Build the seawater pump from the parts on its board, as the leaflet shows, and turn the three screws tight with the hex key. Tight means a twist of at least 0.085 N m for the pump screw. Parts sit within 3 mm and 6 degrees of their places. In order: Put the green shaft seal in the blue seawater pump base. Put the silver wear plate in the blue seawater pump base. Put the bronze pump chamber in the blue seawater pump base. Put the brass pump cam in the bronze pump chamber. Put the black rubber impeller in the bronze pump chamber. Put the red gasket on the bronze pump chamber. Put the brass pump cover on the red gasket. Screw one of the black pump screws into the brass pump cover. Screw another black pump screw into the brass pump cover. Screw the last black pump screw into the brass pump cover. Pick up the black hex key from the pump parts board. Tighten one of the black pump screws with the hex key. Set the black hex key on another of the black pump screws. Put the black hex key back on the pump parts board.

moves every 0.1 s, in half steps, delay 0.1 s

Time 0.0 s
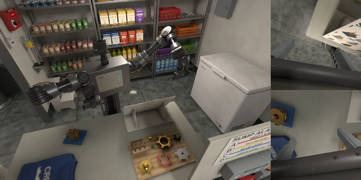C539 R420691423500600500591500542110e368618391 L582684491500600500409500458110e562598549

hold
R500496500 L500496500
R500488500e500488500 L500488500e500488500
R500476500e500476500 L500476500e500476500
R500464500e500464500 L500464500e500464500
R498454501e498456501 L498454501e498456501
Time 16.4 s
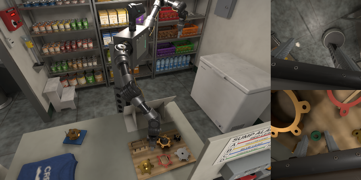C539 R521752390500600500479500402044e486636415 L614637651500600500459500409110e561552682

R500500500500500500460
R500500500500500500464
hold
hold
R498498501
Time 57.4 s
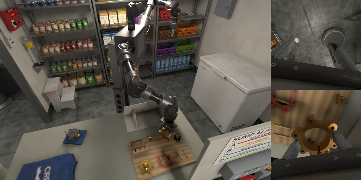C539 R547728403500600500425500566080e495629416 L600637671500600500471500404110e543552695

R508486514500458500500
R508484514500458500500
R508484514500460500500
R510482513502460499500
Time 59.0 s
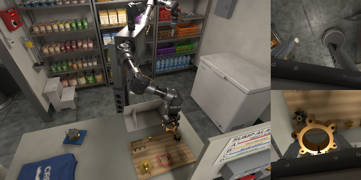C539 R554720411500600500411500455080e500622417 L600637671500600500471500404110e543552695

R507484512500460500500
R507486512500460500500
R507486512500460500500
R507486510500466500500
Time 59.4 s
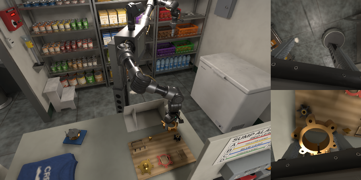C539 R555718413500600500425500434080e501621417 L600638671500600500471500404110e543552695

R506488508500472500500e505486502
R505490507500480500500e505486502
R502492506500488500500
hold
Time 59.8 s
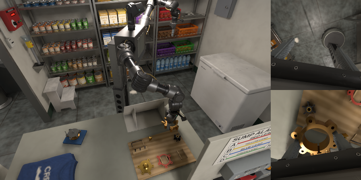C539 R556717414500600500438500421080e502619417 L600638671500600500471500404110e543552695

R498492501
hold
hold
hold
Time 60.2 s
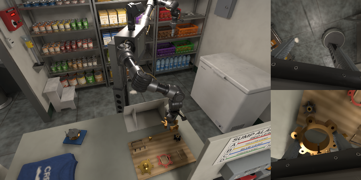C539 R556717414500600500439500421080e502619417 L600637671500600500471500404110e543552695

hold
hold
R499494503
hold
R499494503
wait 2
B500500498
B501500492
B501500482
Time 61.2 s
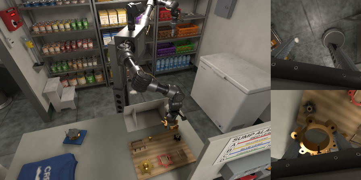C539 R556717415500600500439500421080e502619417 L600638671500600500471500404110e543552695

B502500471
R497496497 L499498498 B503500462
L500498496 B503500453
R497496499 B503500446
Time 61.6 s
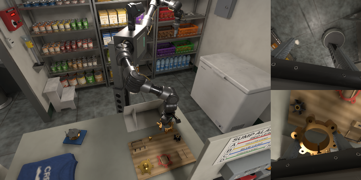C539 R541717407500600500431500427080e485619414 L609638659500600500462500407110e558552686

B504500439
R496494502 B505500433
L498500501 B505500428
L500500500 B506500422
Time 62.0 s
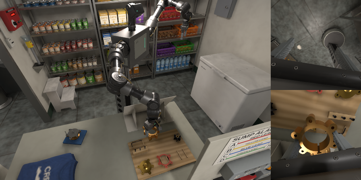C539 R510717397500600500419500441080e455619414 L625637631500600500446500416110e579552666

B506500419
R498496501 B506500418
B505500418
B505500419
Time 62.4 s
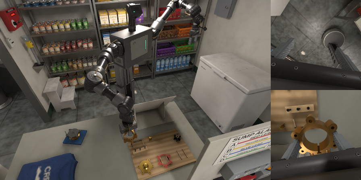C539 R474717392500600500408500460080e428619420 L635638596500600500429500429110e596552645

B506500419
B506500423
B505500426
B505500432
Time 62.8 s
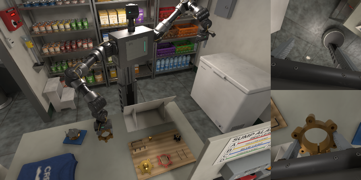C539 R429717397500600500401500485080e388619438 L638637553500600500413500450110e614552605

L500500504 B505500438
B504500446
R503492503 B503500454
L502500506 B503500464
